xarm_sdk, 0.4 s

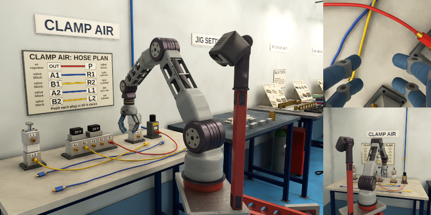R 610 -492 117, 1 -1 -100, 97 -25 1, 40, tips 18 -28 147, 18 28 147, -18 28 147, -18 -28 147. Base. Camera 524 998 474, -7 -99 -15, -100 7 -1
arm.set_servo_cartesian([610.4, -491.6, 116.9, 179.5, 0.2, 75.5])
arm.set_gripper_position(268)
arm.move_thumb(18.2, -27.8, 146.6)
arm.move_index(18.4, 27.9, 146.7)
arm.move_middle(-18.4, 28.3, 146.7)
arm.move_ring(-18.4, -27.9, 146.7)
base.move(0.0, 0.0, 0.0)

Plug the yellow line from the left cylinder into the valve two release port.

arm.set_servo_cartesian([536.1, -540.0, 95.0, 179.6, 1.6, 53.9])
arm.set_gripper_position(269)
arm.move_index(18.4, 28.3, 146.6)
arm.move_middle(-18.4, 28.7, 147.2)
arm.move_ring(-18.4, -27.4, 146.3)
